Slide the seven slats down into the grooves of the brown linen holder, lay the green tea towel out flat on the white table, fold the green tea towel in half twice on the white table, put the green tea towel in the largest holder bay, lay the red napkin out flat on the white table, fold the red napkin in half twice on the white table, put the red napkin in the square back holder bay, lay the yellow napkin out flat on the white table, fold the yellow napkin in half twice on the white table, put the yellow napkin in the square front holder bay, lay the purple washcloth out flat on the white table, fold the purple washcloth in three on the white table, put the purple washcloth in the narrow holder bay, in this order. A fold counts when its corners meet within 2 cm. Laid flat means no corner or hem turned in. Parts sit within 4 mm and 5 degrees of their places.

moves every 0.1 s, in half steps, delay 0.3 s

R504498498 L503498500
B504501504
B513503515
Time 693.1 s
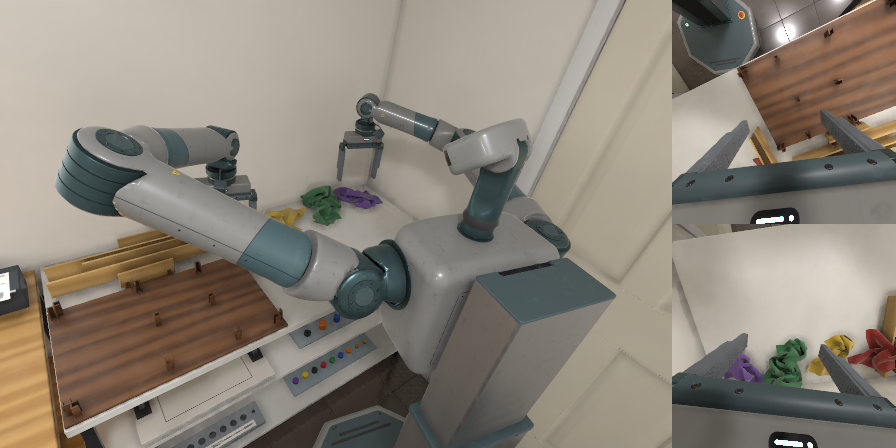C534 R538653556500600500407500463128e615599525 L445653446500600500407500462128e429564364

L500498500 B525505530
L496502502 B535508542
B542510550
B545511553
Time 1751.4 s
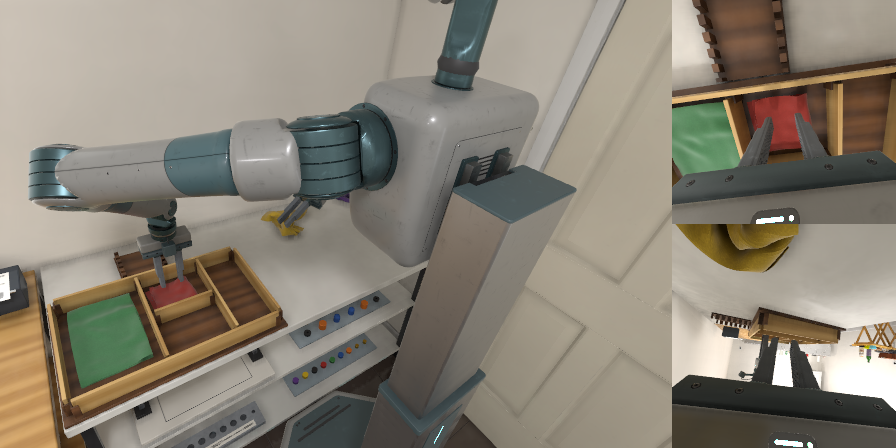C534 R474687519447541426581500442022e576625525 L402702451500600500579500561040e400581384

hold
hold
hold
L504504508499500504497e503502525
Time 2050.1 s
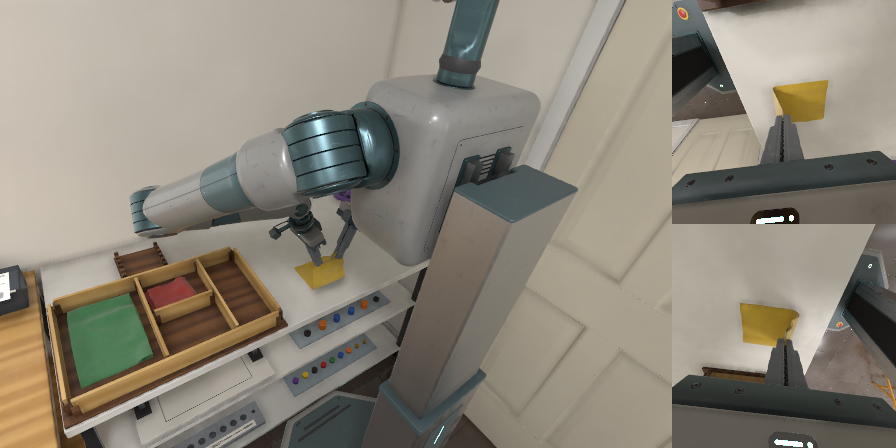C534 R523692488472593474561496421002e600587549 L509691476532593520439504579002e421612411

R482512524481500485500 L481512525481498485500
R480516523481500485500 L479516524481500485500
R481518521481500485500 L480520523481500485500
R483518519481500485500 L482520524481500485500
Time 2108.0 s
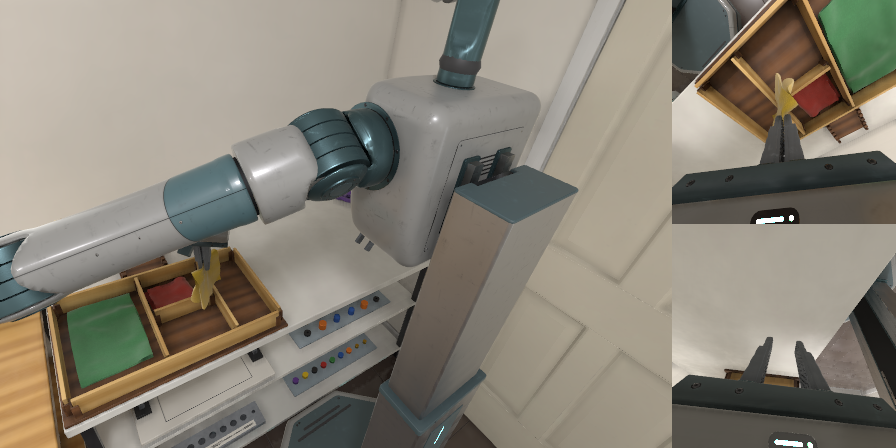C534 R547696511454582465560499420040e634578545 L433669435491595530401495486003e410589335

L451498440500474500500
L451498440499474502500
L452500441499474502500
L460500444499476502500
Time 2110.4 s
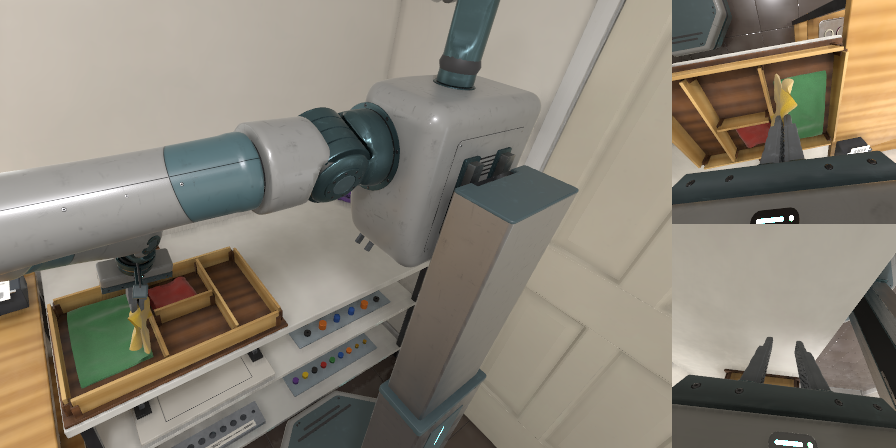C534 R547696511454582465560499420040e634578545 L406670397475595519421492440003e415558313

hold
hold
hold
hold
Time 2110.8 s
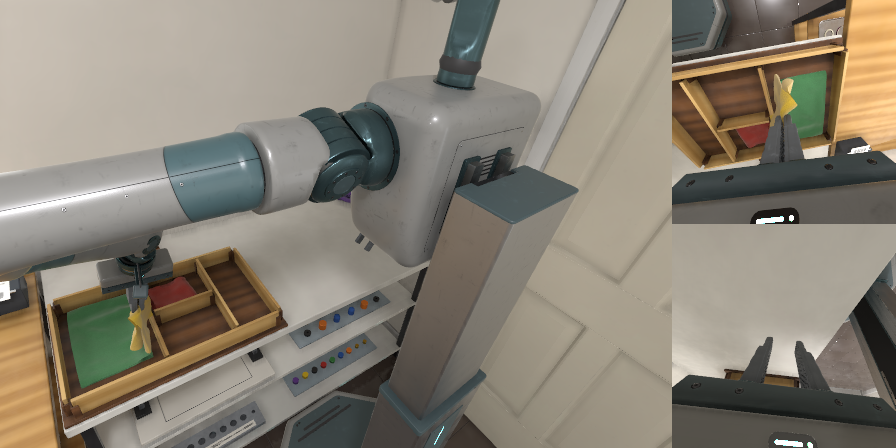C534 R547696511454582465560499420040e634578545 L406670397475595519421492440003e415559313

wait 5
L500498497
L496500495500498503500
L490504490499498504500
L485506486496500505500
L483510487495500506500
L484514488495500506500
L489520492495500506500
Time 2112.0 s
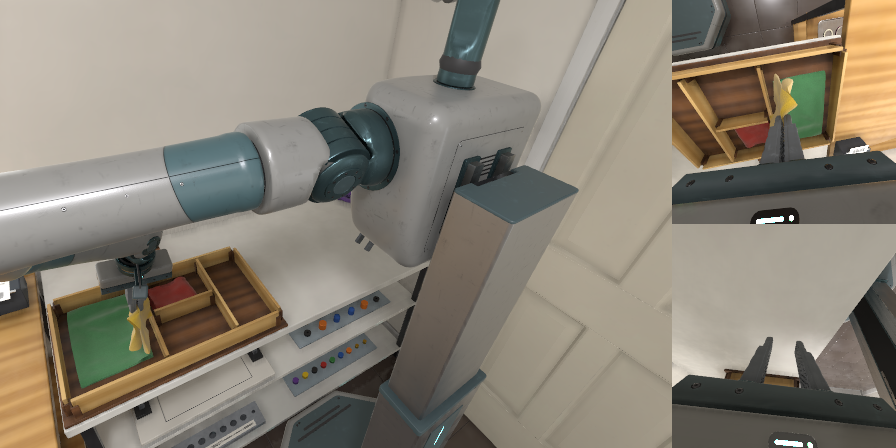C534 R547696511454582465560499420040e634578545 L405670396474595519421491439003e415558313

L495526494496500505500
L500528497496500505500
L502530497
L508526503498500506500
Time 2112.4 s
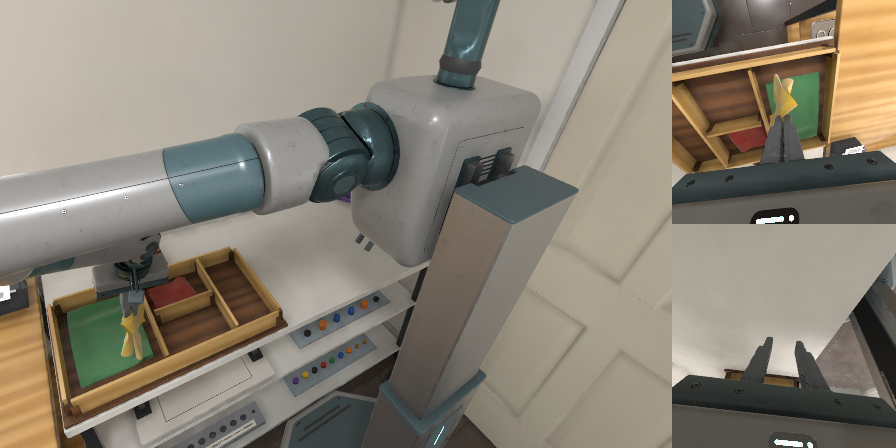C534 R547696511454582465560499420040e634578545 L402673394471594516421487440003e415560313

L512522507
L520516513499500504500
L526512515498498503500
L529508517
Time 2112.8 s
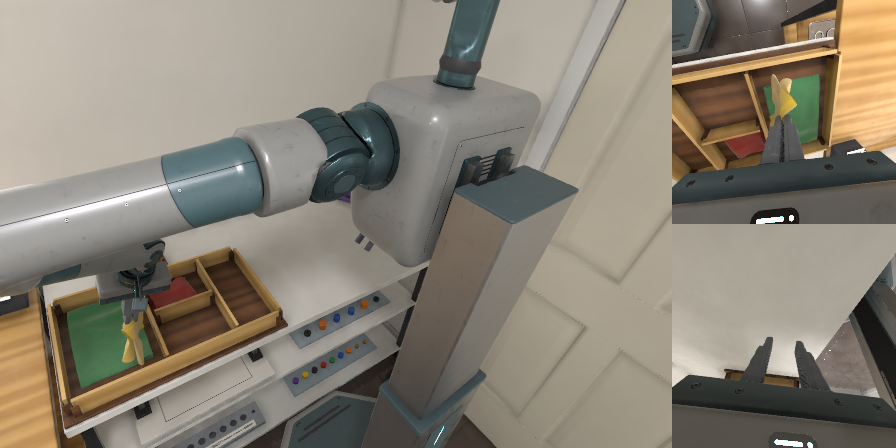C534 R547696511454582465560499420040e634578545 L402678394469594515422484440003e414565315

L531508521498500503500
L530506520498500503500
L531508521498500503500e495540524
L530508520496500505500
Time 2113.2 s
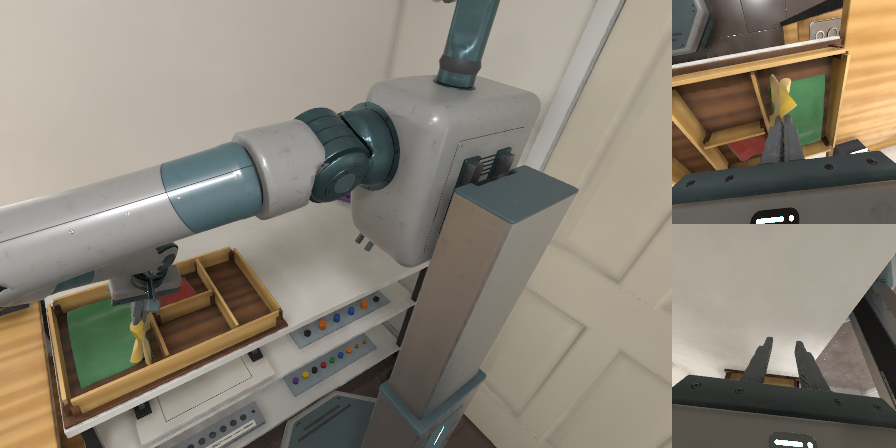C534 R547696511454582465560499420040e634578545 L405680396468594514422482440003e414571317

L530508523
L531508521496500505500
L530508520496500505500
L531510519496500505500
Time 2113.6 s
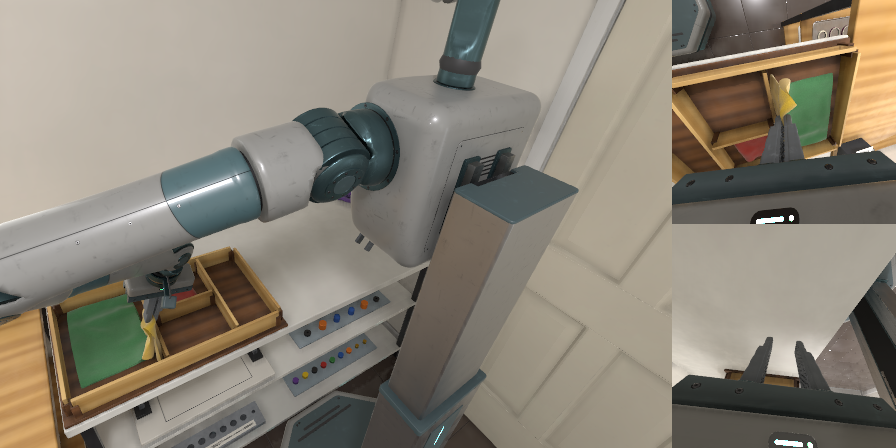C534 R547696511454582465560499420040e634578545 L411682400466593512422479440003e413578320

L529512517496500505500
L527514518495500506500
L525516517495500506500
L522518514496500509500
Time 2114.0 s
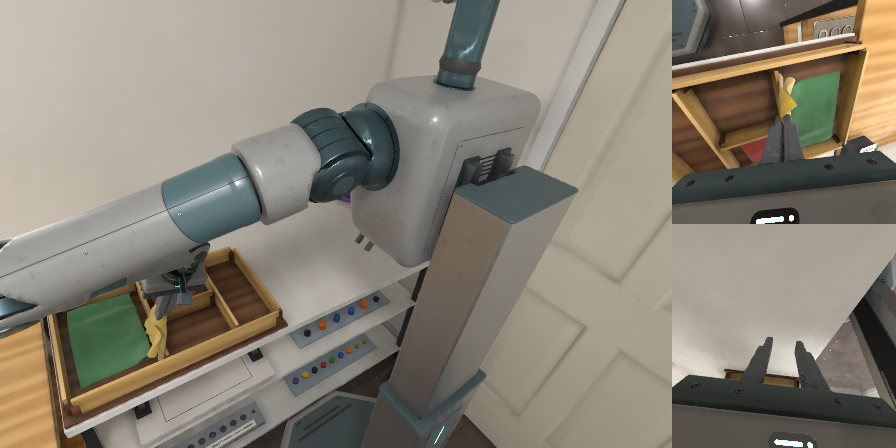C534 R547696511454582465560499420040e634578545 L415684404463593510423476441003e413586324

L522518514496500509500
L522518514496500509500
L522518514494500508500
L523518513494500508500
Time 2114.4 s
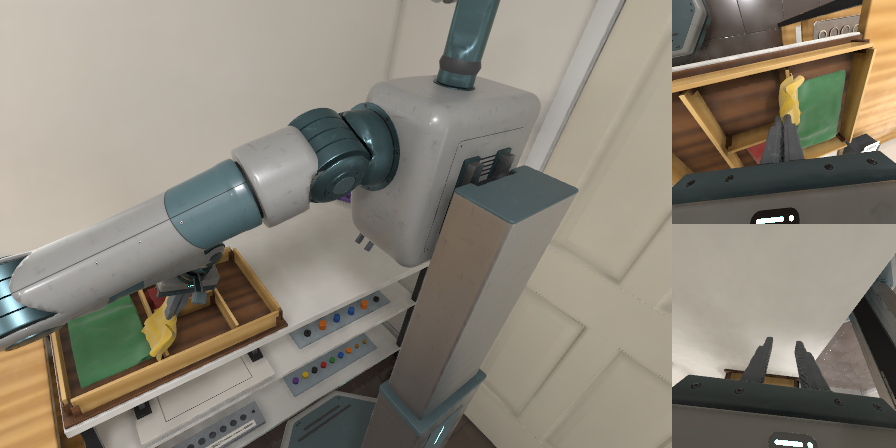C534 R547696511454582465560499420040e634578545 L419687407460591507424471442003e414594329

L522518511495500506500
L519520512495500506500
L516522509495500506500
L514522508495500506500
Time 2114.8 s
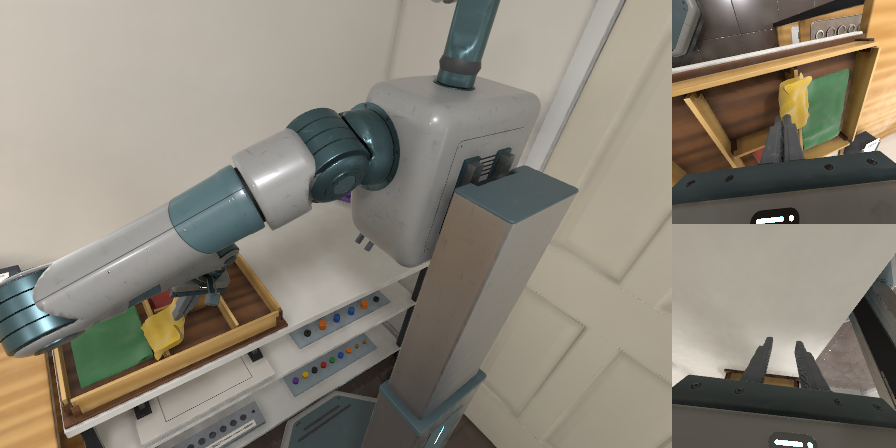C534 R547696511454582465560499420040e634578545 L423690410456590505425466443003e416603334

L515522507496500505500
L512522507496500505500
L512520507498500506500
L511516506
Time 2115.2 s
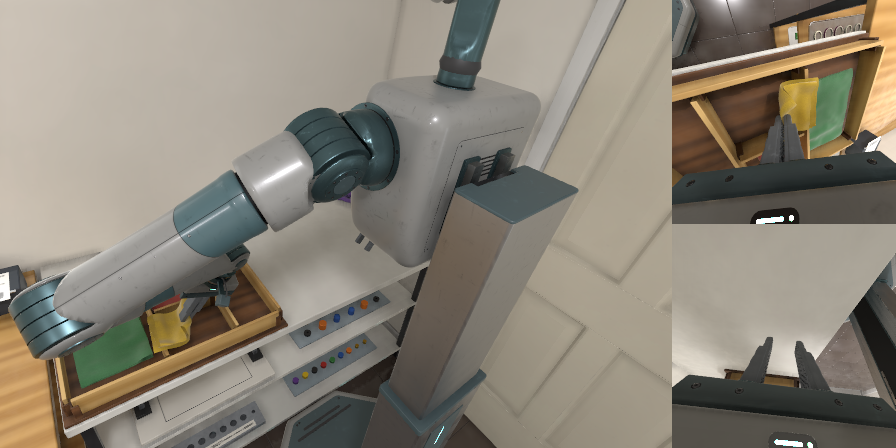C534 R547696511454582465560499420040e634578545 L426694412453588502427462444003e419610338

L508512503498500503500
L504506501
hold
hold
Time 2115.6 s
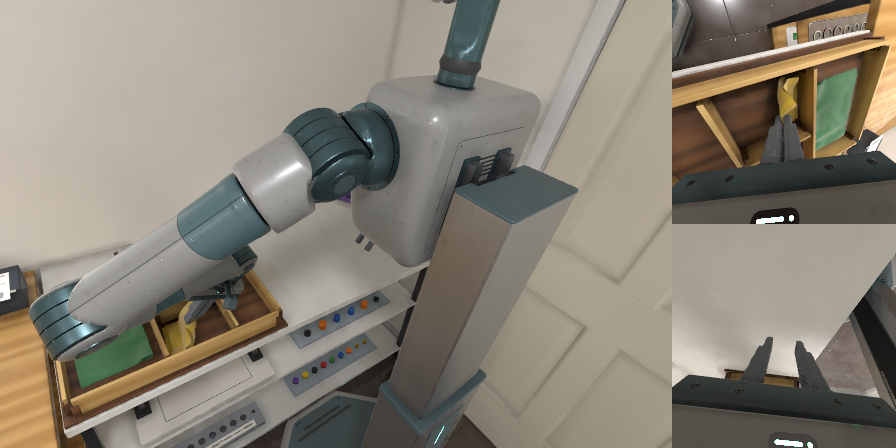C534 R547696511454582465560499420040e634578545 L428697413450587501428459445003e421615342

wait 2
L503500500502498501500
L504502501
L508506503498496503500
L511508506496494505500
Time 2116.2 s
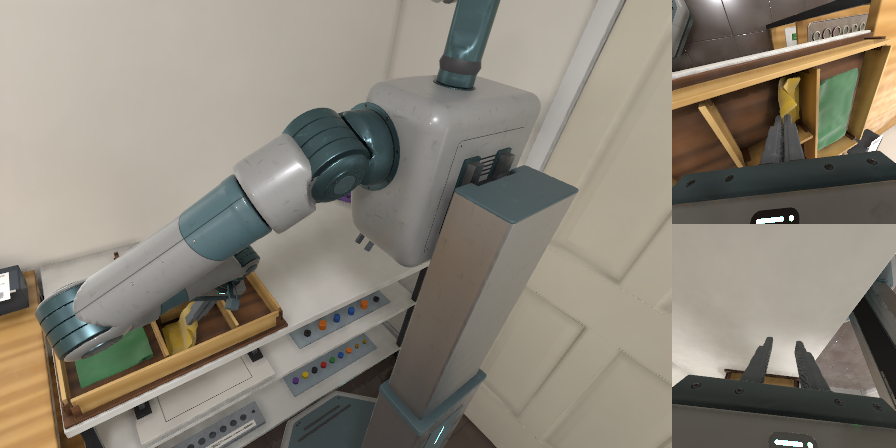C534 R547696511454582465560499420040e634578545 L428698413450586500428458445003e421616343

L512510507496492505500
L516512509498492506500
L514514508498492506500
L515514507496492505500
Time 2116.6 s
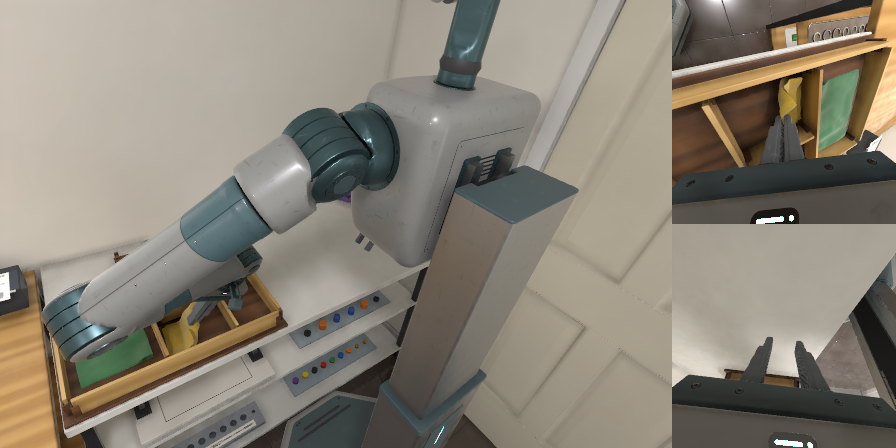C534 R547696511454582465560499420040e634578545 L429699414449586499429457444003e422618344

L514516505496492505500e514524531
L514516505498492503500
L512516507498492503500
L512516507498492503500
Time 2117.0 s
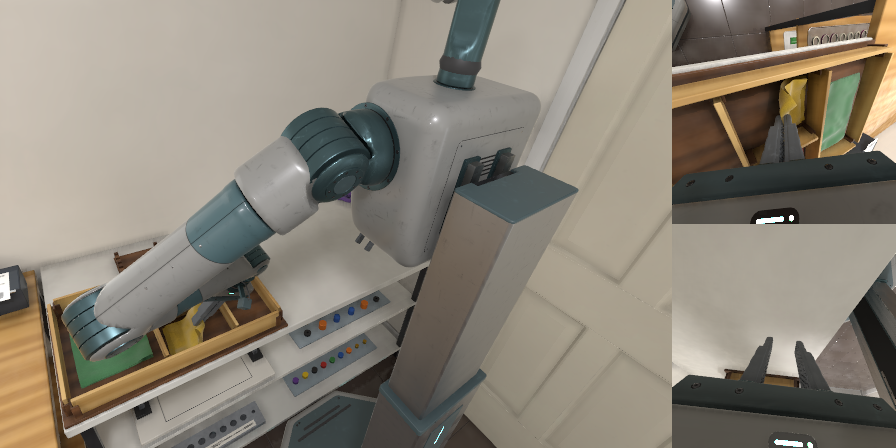C534 R547696511454582465560499420040e634578545 L431702416446584494434453441003e425624349

L514514505498492503500
L514514505498492503500
L512512504
L512512504499494502500
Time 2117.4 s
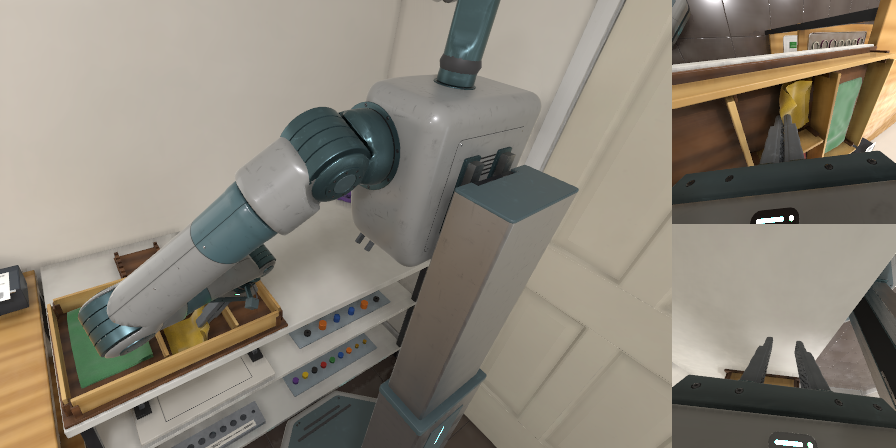C534 R547696511454582465560499420040e634578545 L433705417445583490437451439003e428627353

L509510504499494502500
L509510504
L508506503499496502500
L507504500
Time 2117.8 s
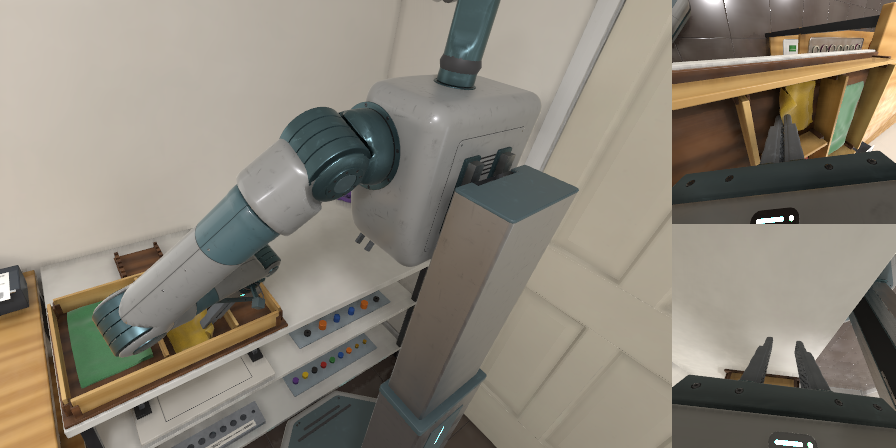C534 R547696511454582465560499420040e634578545 L435707418444582487440449438003e431631356

L503502500
hold
hold
L501500498
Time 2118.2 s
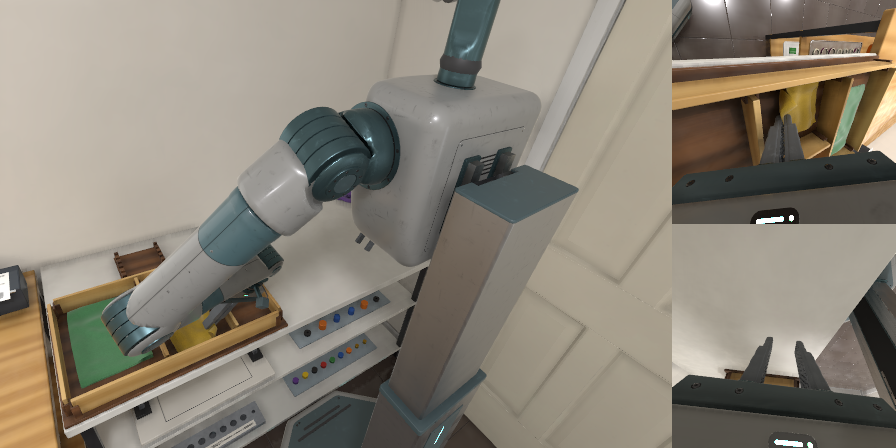C534 R547696511454582465560499420040e634578545 L436708419444581485442448437003e432633358

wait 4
L500500497
hold
hold
L500498497500500500514
L498498496500500500507
L496498495
L496498495500500500506
